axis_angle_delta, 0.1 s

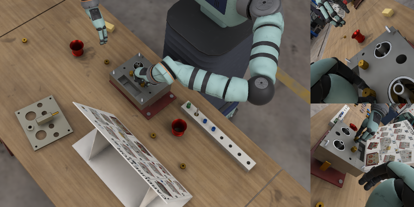R 476 -172 966, -1 0 -100, 36 93 0, 54, tips 13 6 105, 18 73 105, 3 72 105. L 480 64 913, 0 0 -100, -29 96 0, 4, tips 14 -27 104, 14 -50 106, 6 -38 52. Base. Camera 1048 630 2143, -38 -33 -86, -73 68 6

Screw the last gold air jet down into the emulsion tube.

right position: 0.0 0.0 0.0; gripper: 5.4; thumb: 0.0 0.0 0.0; index: 0.0 0.0 0.0; middle: 0.0 0.0 0.0
left position: 0.0 0.0 0.0; rotation: 0.24 0.78 0.58 0.1; gripper: 0.0; thumb: -0.4 -1.2 -0.4; index: 0.2 1.4 -0.5; middle: 0.0 0.0 0.0
base: 0.0 0.0 0.0
